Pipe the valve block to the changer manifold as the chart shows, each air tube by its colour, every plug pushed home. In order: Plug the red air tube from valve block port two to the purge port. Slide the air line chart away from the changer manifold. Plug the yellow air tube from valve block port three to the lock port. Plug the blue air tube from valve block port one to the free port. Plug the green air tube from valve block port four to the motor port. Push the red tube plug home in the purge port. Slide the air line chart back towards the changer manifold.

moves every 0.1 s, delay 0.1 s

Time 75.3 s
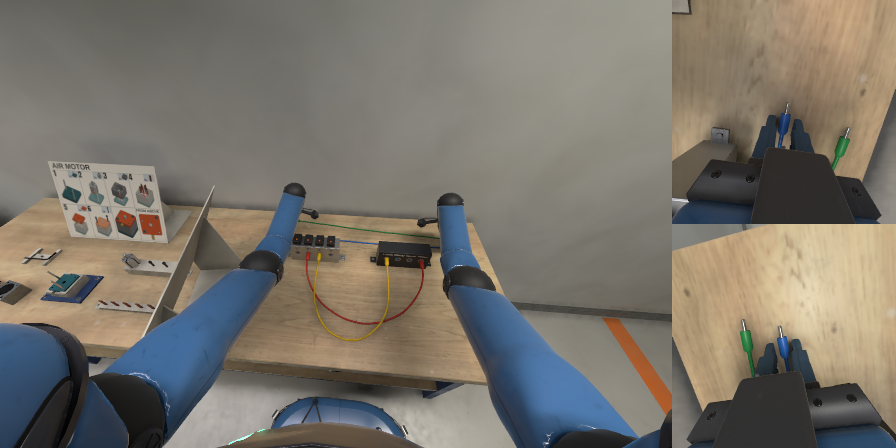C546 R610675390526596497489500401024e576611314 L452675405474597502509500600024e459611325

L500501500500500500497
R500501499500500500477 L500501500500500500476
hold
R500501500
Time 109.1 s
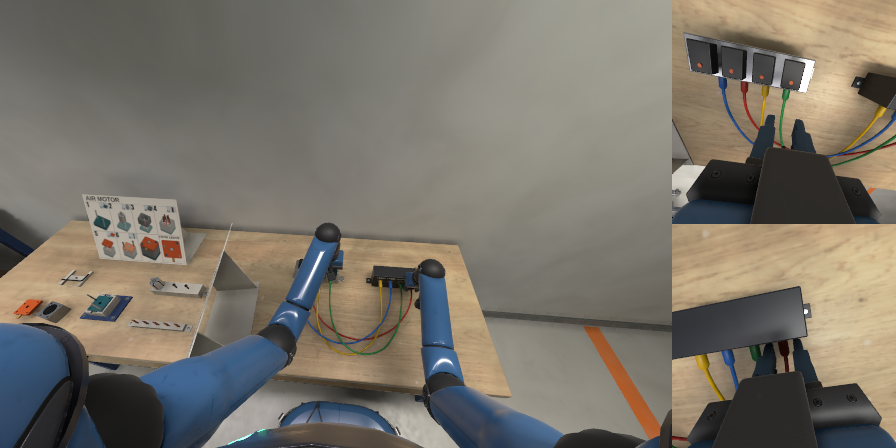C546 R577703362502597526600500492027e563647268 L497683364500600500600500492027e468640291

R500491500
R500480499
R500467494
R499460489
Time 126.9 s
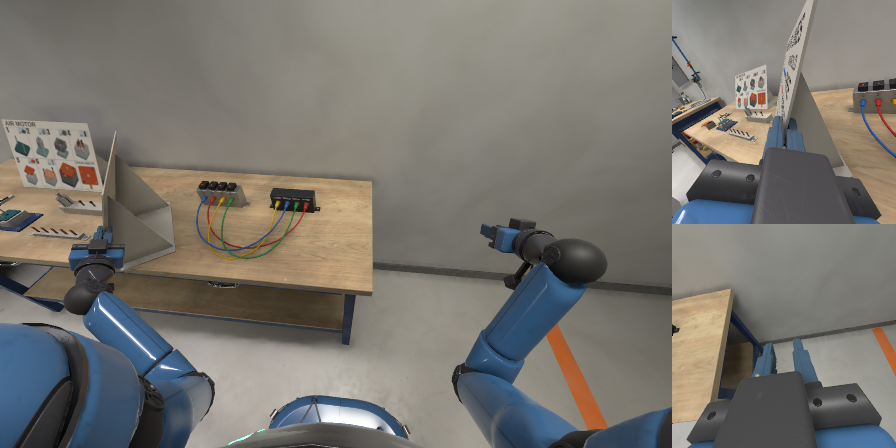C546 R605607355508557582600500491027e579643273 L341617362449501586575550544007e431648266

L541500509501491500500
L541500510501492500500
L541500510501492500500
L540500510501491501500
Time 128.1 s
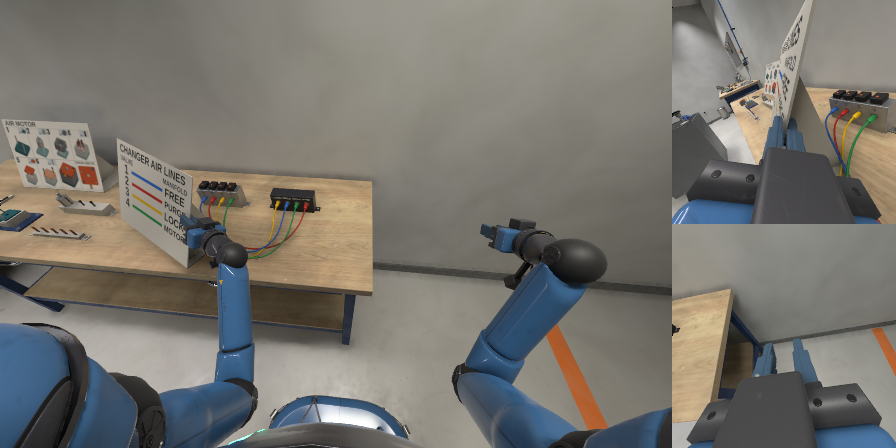C546 R605607355508557582600500491027e579643273 L393616374418500557549550571007e450649270

L540500512500493500500
L540500512500494500500
L540500513500494500500
L540500513500494500500
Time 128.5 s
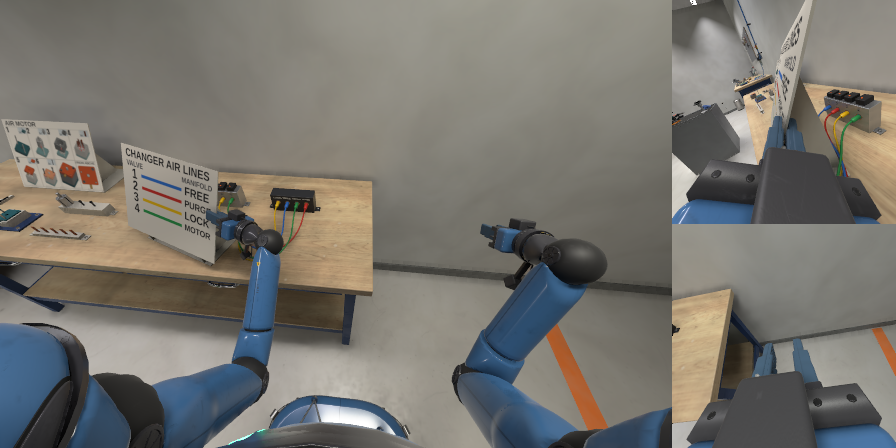C546 R605607355508557582600500491027e579643273 L410616379411500545539550577007e455646280

L540500513500494500500
L540500513500494500500
L540500513500494499500
L539500513500494499500
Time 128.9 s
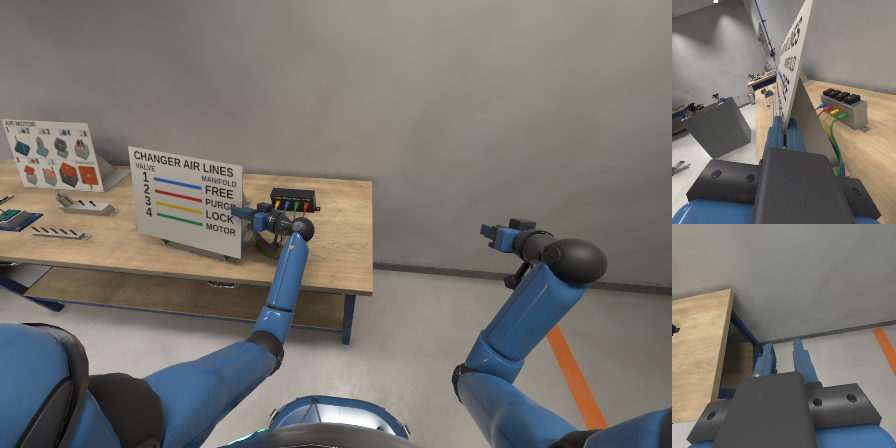C546 R605607355508557582600500491027e579643273 L427616384405500532528550582007e464639293

L535500512500495500500
L530500510500496500500
L523501508500498499500
L516501506500499499500
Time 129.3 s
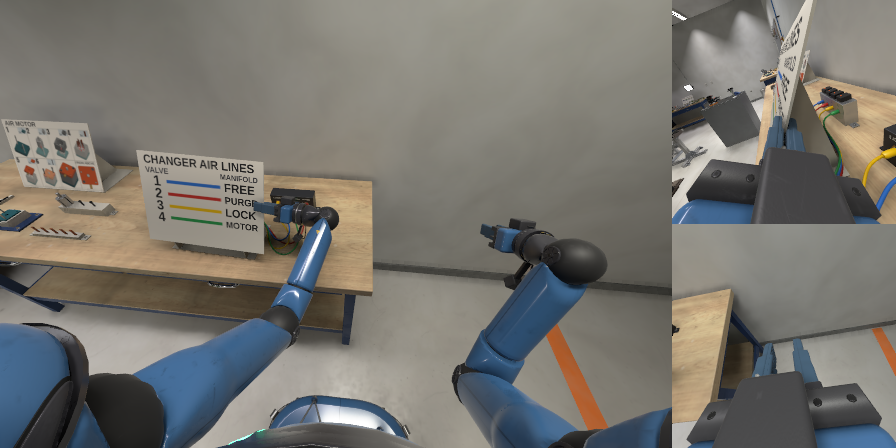C546 R605607355508557582600500491027e579643273 L441616388402499522518550585007e472632303

L509501504
hold
hold
hold
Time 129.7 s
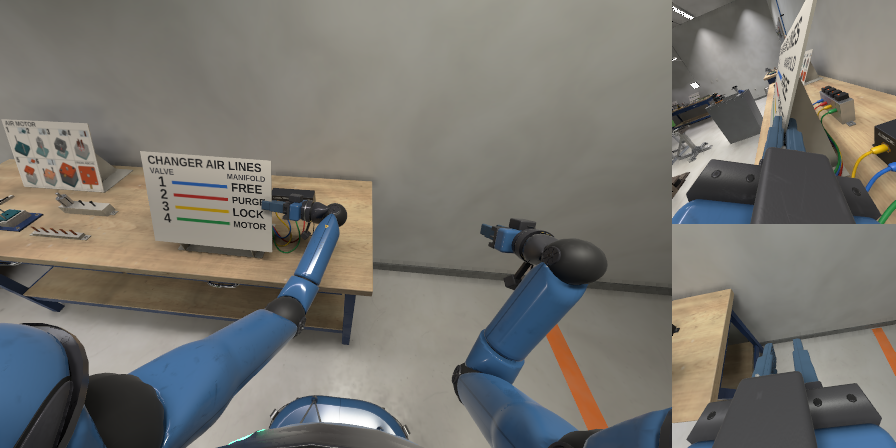C546 R605607355508557582600500491027e579643273 L444617389402499520517550585007e473630304

L498500497
L495500493
L492500490
L491501488
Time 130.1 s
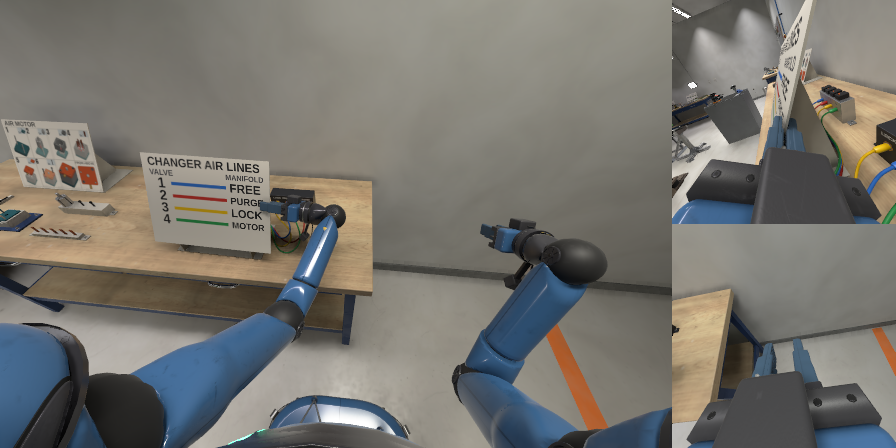C546 R605607355507557582600500491027e579643273 L442616386402500521518550585007e471633301

L491501488
L493501490
L495501495
hold
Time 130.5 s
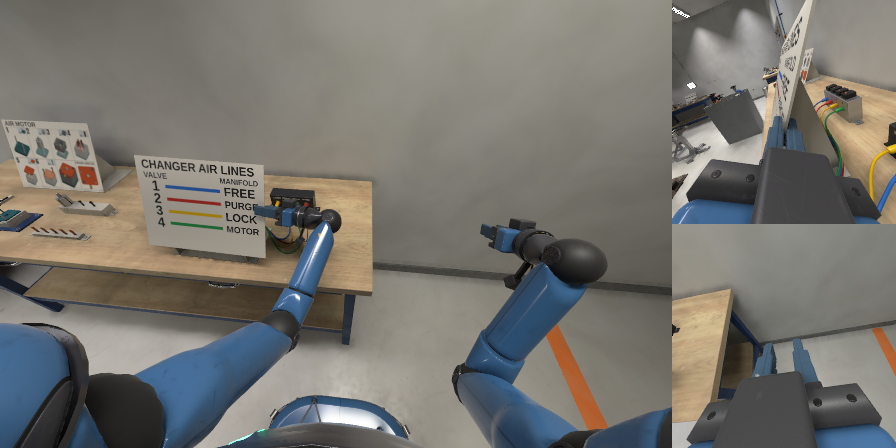C546 R605607355507557582600500491027e579643273 L440616383402500522519550585007e469636298

L499501500
hold
L499501500500500499517
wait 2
L499500500500500500500
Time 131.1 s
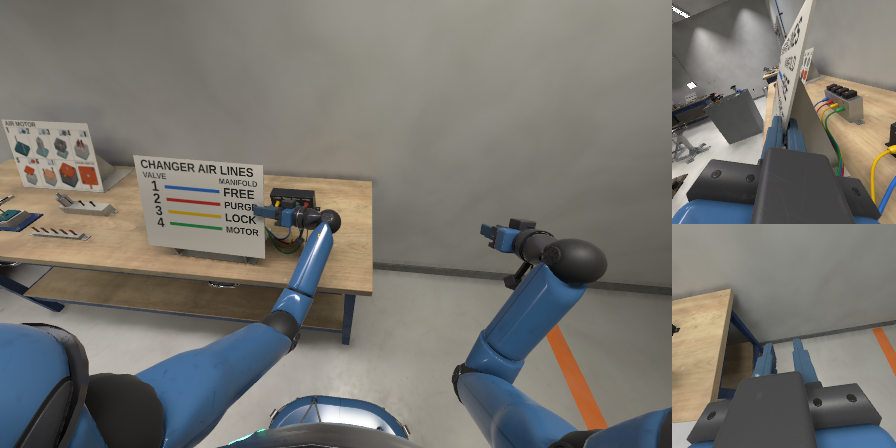C546 R605607355507557582600500491027e579643273 L440617383402500522519550585024e469636297

hold
hold
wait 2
R500500500500500500510 L511500497500500500506
R500500500500500500525 L524500495500500500518
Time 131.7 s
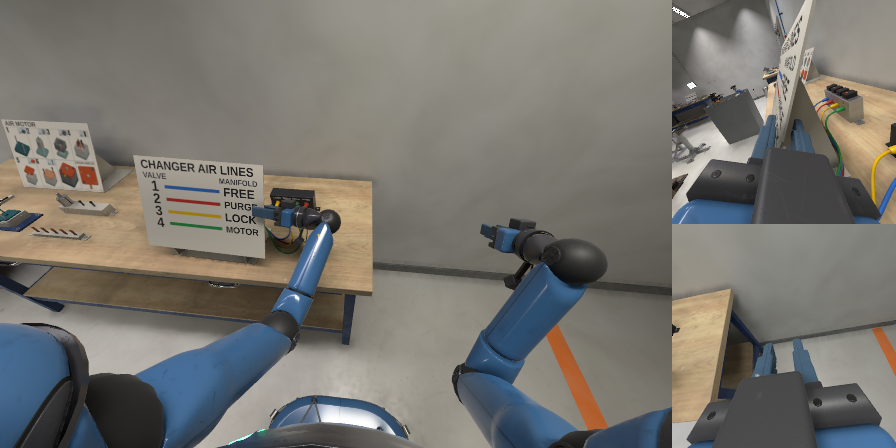C546 R605607355508557582600500491027e579643273 L442617382402500522519550585024e470636297

L534499491
R501500499500500500535 L538496487500500500540
L531488478
R500499500500500500513 L521481471500499500533
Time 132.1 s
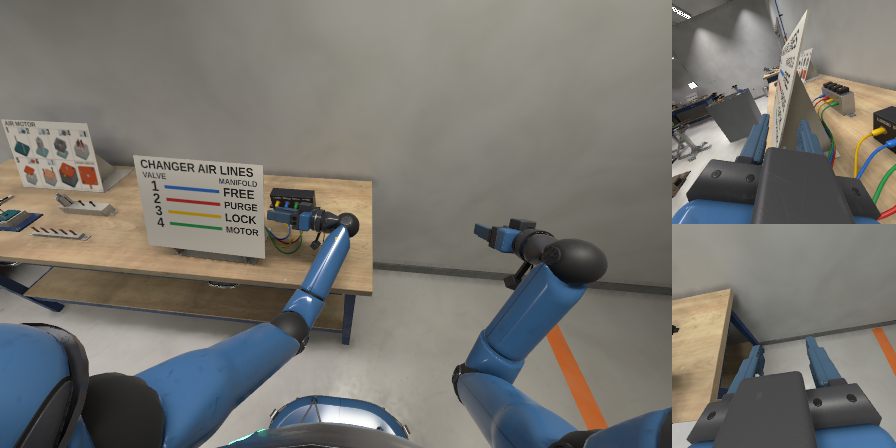C546 R605607355508557582600500491067e579643273 L456614376402500522519550585056e476635295

R499499500 L512482473
L506487480500500500505
L503492489
L501497496
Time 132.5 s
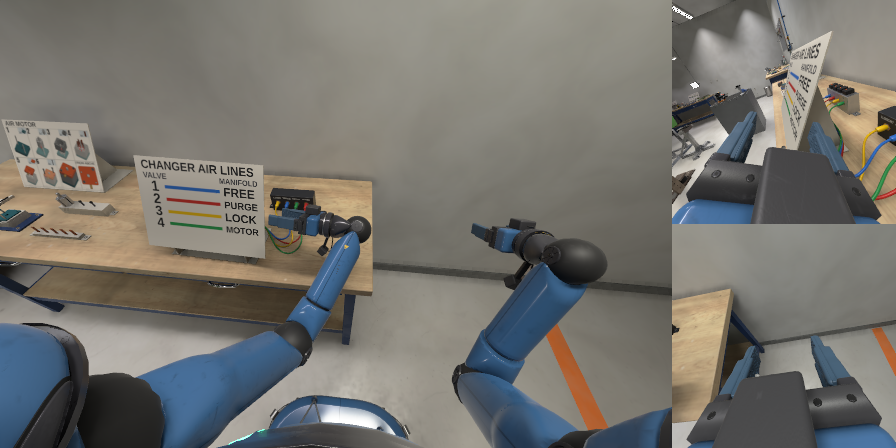C546 R605607355508557582600500491074e579643273 L460608367402500522519550585075e478637292

L500499499
hold
hold
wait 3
L499499500
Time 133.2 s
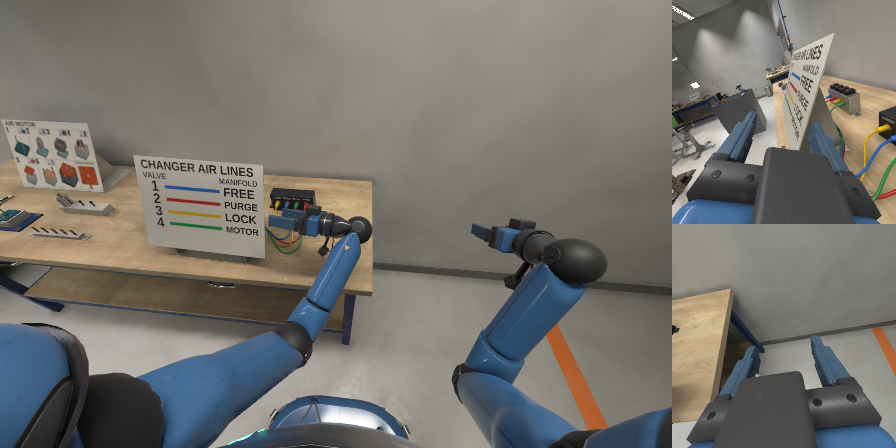C546 R605607355508557582600500491074e579643273 L460608367402500522519550585075e478637291

hold
hold
hold
hold
hold
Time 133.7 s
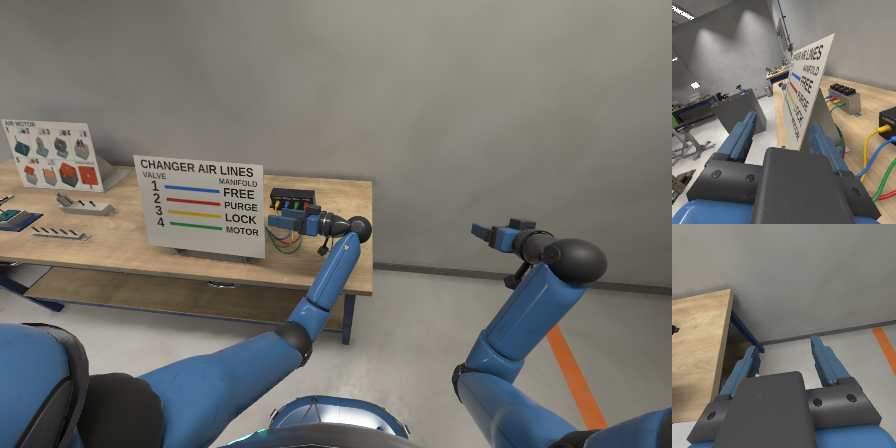C546 R605607355508557582600500491074e579643273 L460608367402500522519550585075e478637291

hold
hold
hold
hold
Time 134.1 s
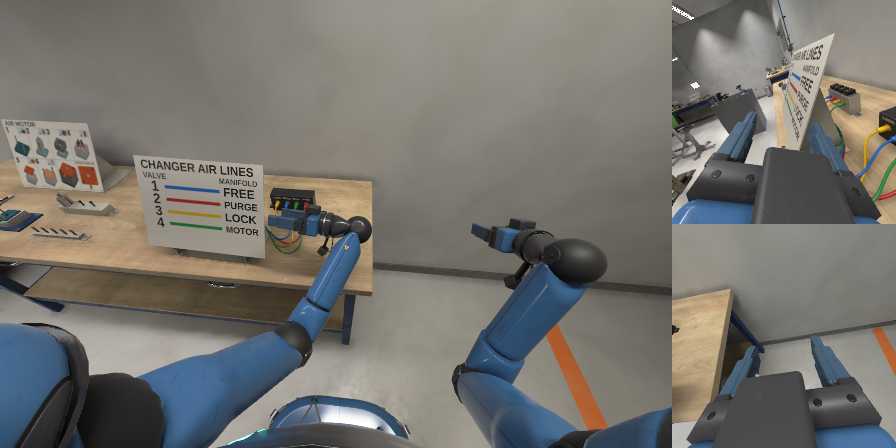C546 R605607355508557582600500491074e579643273 L460608367402500522519550585075e478637291

done
